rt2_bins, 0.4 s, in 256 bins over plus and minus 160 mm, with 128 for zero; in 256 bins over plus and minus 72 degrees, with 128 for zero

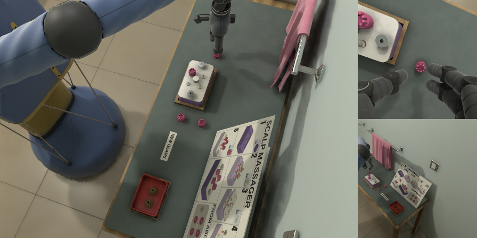R 677 416 110, -1 -1 -100, -46 89 0, 32, tips 0 -28 177, 15 27 178, -15 27 178. Camera 942 -238 1114, -23 30 -93, 87 48 -5

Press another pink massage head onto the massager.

0 131 136 104 128 128 132 201 128 128 128 128 128 128 128 128 128
